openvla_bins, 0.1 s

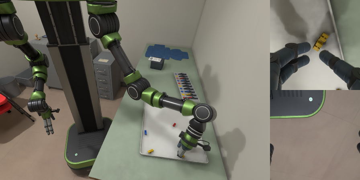R -593 250 984, 3 86 51, 34 47 -82, 126, tips 0 -75 146, 12 74 147, -12 74 147. L 218 285 661, -8 68 73, -54 58 -61, 13, tips 0 15 145, 12 -15 146, -12 -15 146. Base. Camera 1476, 3 -79 -62

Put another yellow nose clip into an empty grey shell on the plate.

128 128 128 128 128 128 255 128 128 128 128 128 128 128 128 128 128 130 129 128 128 128 29 128 129 128 128 127 128 128 127 128 128 128 128
